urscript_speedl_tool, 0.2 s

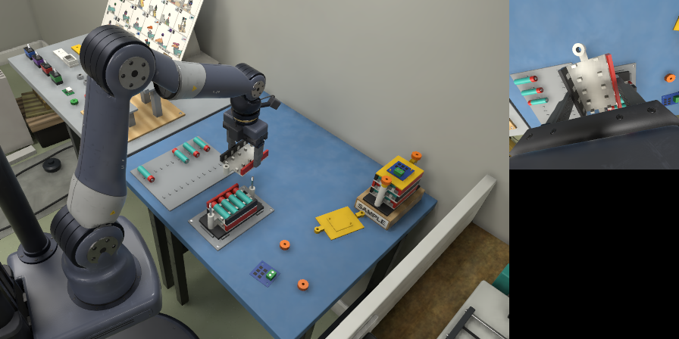R 5 756 833, 0 100 1, 76 0 -65, 79. Base. Camera 878, 3 70 72, 100 -4 0

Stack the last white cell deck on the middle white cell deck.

speedl(in_tool([-0.222, 0.109, -0.066, 0.00, -0.04, 0.22]), a=5)
rq_move(95)
set_base([0.000, 0.000, 0.00])
